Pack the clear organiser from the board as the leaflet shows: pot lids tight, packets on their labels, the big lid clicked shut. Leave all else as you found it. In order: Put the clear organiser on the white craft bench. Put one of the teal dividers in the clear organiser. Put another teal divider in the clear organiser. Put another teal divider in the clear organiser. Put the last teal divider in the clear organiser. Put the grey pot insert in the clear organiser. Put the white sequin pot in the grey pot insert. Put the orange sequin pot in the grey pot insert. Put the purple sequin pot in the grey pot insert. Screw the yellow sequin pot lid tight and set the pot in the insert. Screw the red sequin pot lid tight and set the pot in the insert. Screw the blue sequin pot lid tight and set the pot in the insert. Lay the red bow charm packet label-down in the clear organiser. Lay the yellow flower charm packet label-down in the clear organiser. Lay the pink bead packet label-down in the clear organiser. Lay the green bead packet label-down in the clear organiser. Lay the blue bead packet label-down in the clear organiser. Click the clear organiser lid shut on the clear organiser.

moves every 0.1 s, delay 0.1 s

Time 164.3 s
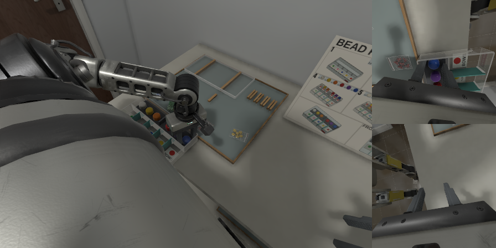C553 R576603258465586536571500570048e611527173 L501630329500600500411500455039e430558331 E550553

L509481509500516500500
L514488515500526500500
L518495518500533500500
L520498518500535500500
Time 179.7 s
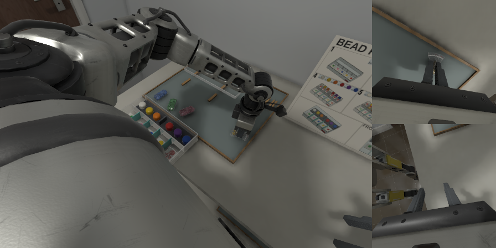C553 R577603258465586536571500570048e611527173 L549634337500600500457500410007e484548343 E550553

hold
hold
hold
L499503500500500501497
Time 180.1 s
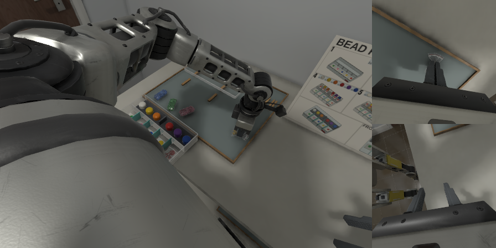C553 R577603258465586536571500570048e611527173 L549634337501600500457501410002e484548343 E550553

hold
hold
hold
L498498500
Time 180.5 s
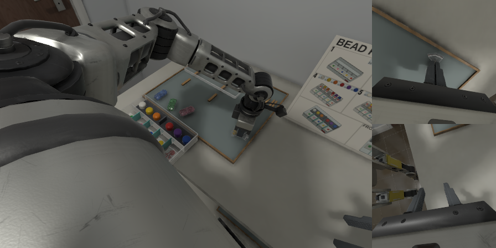C553 R577603258465586536571500570048e611527173 L549634337500600500457500410001e484548343 E550553

L498488500
L496478500500498500500
L490471499500495500500
L478473497500489500500
